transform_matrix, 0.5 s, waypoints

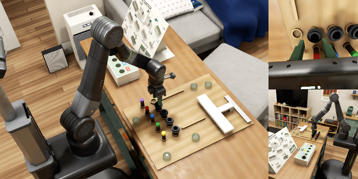R 494 68 95, 0 0 -100, -2 -100 0, 44. Base. Camera 7 -916 1432, 23 62 -75, 90 -43 -8
matrix: 1.000 -0.017 -0.003 0.494 -0.017 -1.000 0.005 0.068 -0.003 -0.005 -1.000 0.095; gripper: 0.044
base: 0.000 0.000 0.000

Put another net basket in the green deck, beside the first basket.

matrix: 1.000 -0.016 -0.002 0.497 -0.016 -1.000 0.001 0.064 -0.002 -0.001 -1.000 0.065
